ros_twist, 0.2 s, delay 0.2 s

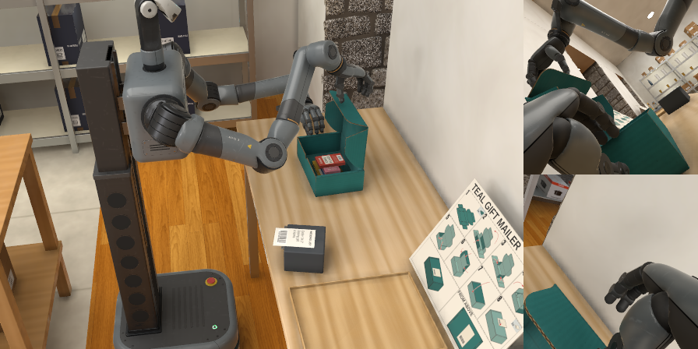R 656 49 1082, 12 6 -99, 92 37 13, 59, tips 17 9 124, 27 85 125, 6 85 125, -16 85 121. L 553 174 870, 9 -79 -61, -7 61 -79, 33, tips 17 -23 124, 26 -71 125, 6 -74 125, -15 -70 121. Base. Camera 180 -1681 2021, 8 81 -57, 99 -12 -3

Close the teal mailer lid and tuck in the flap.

right_twist: {linear: {x: -0.011, y: -0.005, z: -0.079}, angular: {x: -0.06, y: 0.15, z: 0.00}}
right_gripper: {position: 0.059}
right_thumb: {thumb_x: 0.000, thumb_y: 0.000, thumb_z: 0.000}
right_index: {index_x: 0.000, index_y: 0.000, index_z: 0.000}
right_middle: {middle_x: 0.000, middle_y: 0.000, middle_z: 0.000}
right_ring: {ring_x: 0.000, ring_y: 0.000, ring_z: 0.000}
left_twist: {linear: {x: 0.000, y: 0.000, z: 0.000}, angular: {x: 0.00, y: 0.00, z: 0.00}}
left_gripper: {position: 0.028}
left_thumb: {thumb_x: 0.000, thumb_y: 0.000, thumb_z: 0.000}
left_index: {index_x: 0.001, index_y: 0.005, index_z: 0.001}
left_middle: {middle_x: 0.000, middle_y: 0.006, middle_z: 0.004}
left_ring: {ring_x: 0.000, ring_y: 0.000, ring_z: 0.000}
cmd_vel: {linear: {x: 0.000, y: 0.000}, angular: {z: 0.00}}
